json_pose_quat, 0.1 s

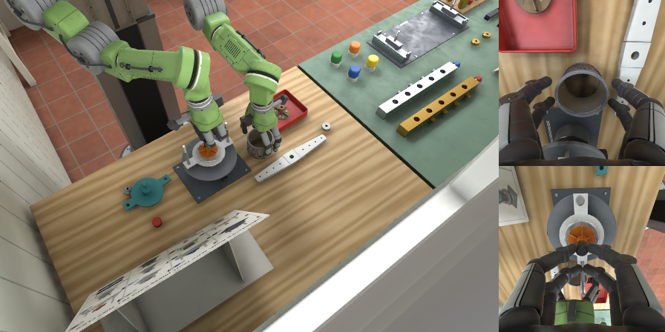R 514 12 153, 0 8 -100, -100 0 0, 12, tips 19 -14 147, 18 15 147, -18 9 145, -18 -7 144. L 536 160 51, 0 0 -100, 100 0 0, 90, tips 18 53 147, 18 -53 146, -18 -53 147, -18 53 147. Base. Camera 1019 -218 901, -43 30 -85, 58 82 0
{"right": {"position": [0.514, 0.012, 0.153], "rotation": [0.029, -0.706, 0.707, 0.030], "gripper": 0.012, "thumb": [0.019, -0.014, 0.147], "index": [0.018, 0.015, 0.147], "middle": [-0.018, 0.009, 0.145], "ring": [-0.018, -0.007, 0.144]}, "left": {"position": [0.536, 0.160, 0.051], "rotation": [0.000, 0.708, 0.707, -0.002], "gripper": 0.090, "thumb": [0.018, 0.053, 0.147], "index": [0.018, -0.053, 0.146], "middle": [-0.018, -0.053, 0.147], "ring": [-0.018, 0.053, 0.147]}, "base": [0.000, 0.000, 0.000]}

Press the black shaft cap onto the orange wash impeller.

{"right": {"position": [0.514, 0.012, 0.151], "rotation": [0.030, -0.706, 0.707, 0.031], "gripper": 0.000, "thumb": [0.019, -0.009, 0.145], "index": [0.018, 0.007, 0.145], "middle": [-0.018, 0.008, 0.145]}, "left": {"rotation": [0.001, 0.707, 0.707, -0.002], "ring": [-0.018, 0.052, 0.147]}}
